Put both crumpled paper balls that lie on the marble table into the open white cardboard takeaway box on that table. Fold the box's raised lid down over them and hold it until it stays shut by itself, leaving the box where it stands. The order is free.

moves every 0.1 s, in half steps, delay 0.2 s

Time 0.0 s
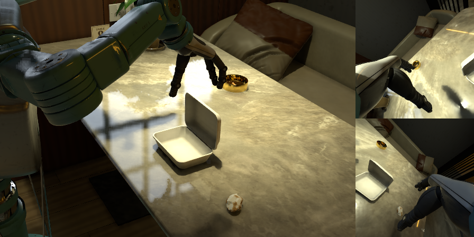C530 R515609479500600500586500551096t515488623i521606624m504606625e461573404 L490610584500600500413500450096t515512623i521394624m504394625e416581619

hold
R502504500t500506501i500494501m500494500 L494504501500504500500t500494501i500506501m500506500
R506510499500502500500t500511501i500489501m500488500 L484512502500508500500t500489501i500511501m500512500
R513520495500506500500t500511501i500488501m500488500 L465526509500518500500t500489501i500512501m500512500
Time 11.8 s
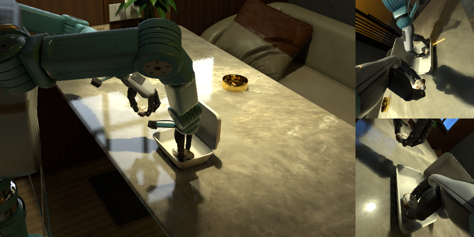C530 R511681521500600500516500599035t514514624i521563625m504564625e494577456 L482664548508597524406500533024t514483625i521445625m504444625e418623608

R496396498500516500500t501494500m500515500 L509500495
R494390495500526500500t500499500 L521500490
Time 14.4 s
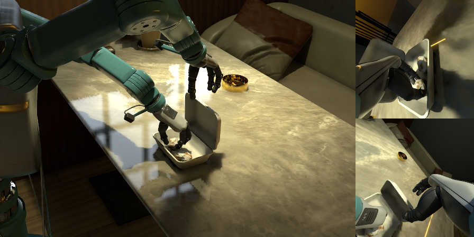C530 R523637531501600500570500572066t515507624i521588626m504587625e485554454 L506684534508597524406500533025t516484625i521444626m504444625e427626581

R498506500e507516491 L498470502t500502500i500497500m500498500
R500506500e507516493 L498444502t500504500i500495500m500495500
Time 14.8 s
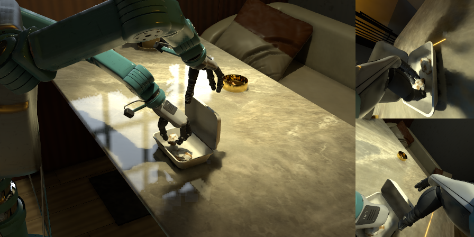C530 R523639531501600500570500572096t515489623i521604625m504606625e487558452 L506679534508597524406500533030t516486625i521441626m504442625e428624582

R500506500e505514492 L459426510t500506500m500483501e505452549
R498506500e505514492 L436448520t499501500i500490500m500490500e492470562
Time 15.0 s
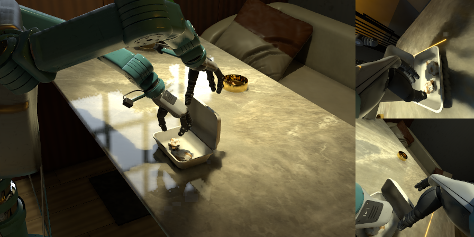C530 R523640531501600500570500572096t515488623i521604625m504607625e488560451 L505670534509597524406500533042t516490624i521433626m504433625e429621584

R500506500e505514492 L415468524t500497500e479490566
R500508498 L405476525t500495500
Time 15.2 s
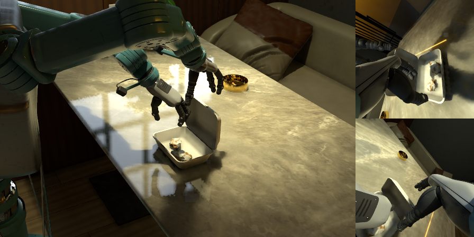C530 R523640531501600500570500572096t515488623i521604625m504607625e488561450 L500662536509597524406500534058t515495624i521421625m504423625e429616590

R500506500 L403478523t500495500m500499500
R498506500 L405482523t500495500
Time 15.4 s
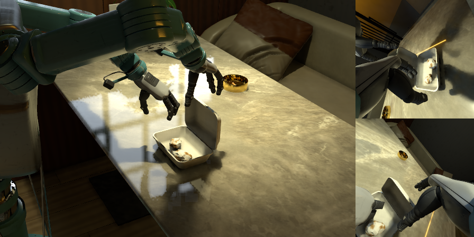C530 R523641531501600500570500572096t515488623i521604625m504607625e489563450 L490659538509597524406501534058t515493624i521419625m504420625e427614597

R500508502 L413486522
R500518500 L436490518
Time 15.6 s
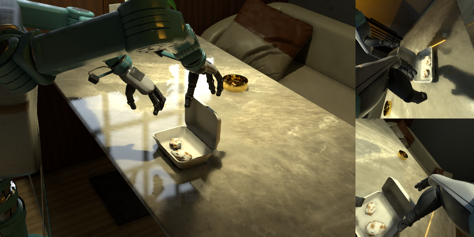C530 R523642531501600500570500572096t515488623i521604625m504607625e489563449 L480657541509597524406501534056t515490624i521419625m504420625e424615603

R498532498 L461494512
R495556493 L481498506
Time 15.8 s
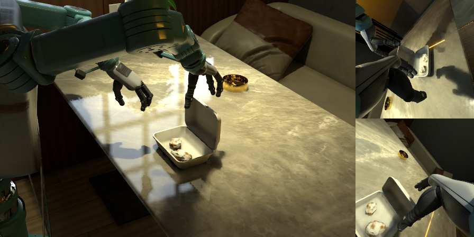C530 R523643531501600500570499572096t515488623i521604625m504607625e489564450 L472655543509597524406501534054t515488624i521419625m504419625e421615608

R489570491
R472550481
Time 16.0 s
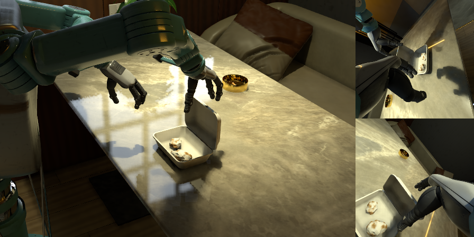C530 R523647530501600500570500572096t515488623i521604625m504607625e490565450 L468654544509597524406500534053t515487624i521419625m504419625e419615610

R455520471
R443502468
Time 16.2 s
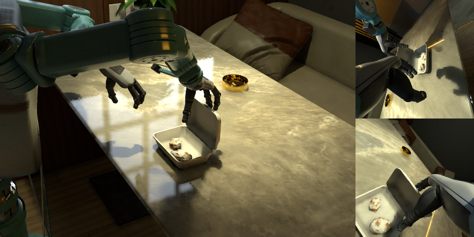C530 R521655529501600500570500572096t515488623i521604625m504607625e491569451 L468655544509597524406500533053t515487624i521419625m504419625e419615611

R441502468
R441510468
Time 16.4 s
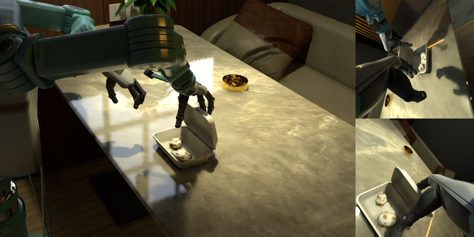C530 R516656526501600500570499572096t515488623i521604625m504607625e491571447 L468654544508597524406500533053t515487624i521419625m504419625e419615611

R441518466500500502500
R443528466
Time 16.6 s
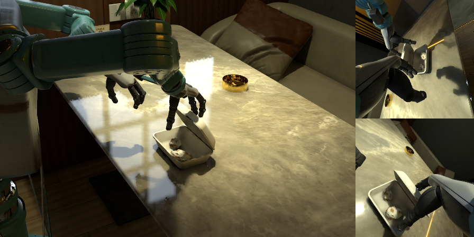C530 R509656522501600500570499572096t515488623i521604625m504607625e490572442 L468654544508597524406500533053t515487624i521419625m504419625e419615611

R449534471
R464534480e502514496
